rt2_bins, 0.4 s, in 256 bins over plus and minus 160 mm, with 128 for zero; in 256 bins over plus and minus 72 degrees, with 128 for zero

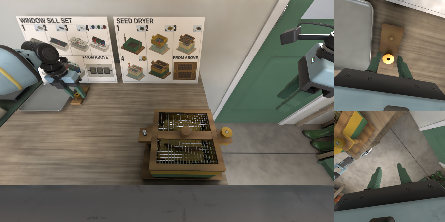R 411 -310 213, 0 0 -100, 86 -52 0, 42. L 610 437 27, 0 0 -100, -2 -100 0, 44. Base. Head 0 54. Camera 204 0 449, 59 0 -81, 0 -100 0

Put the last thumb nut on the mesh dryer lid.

0 128 128 128 128 128 128 157 128 128 128 128 128 128 241 128 128 128 128 128
